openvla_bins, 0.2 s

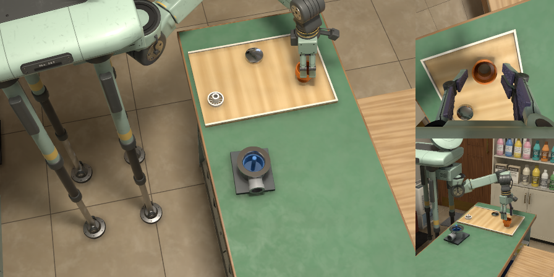R 298 -227 1621, 16 47 87, -9 88 -46, 69. Camera 1423, -1 -46 -89

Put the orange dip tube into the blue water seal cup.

127 130 132 130 111 137 148
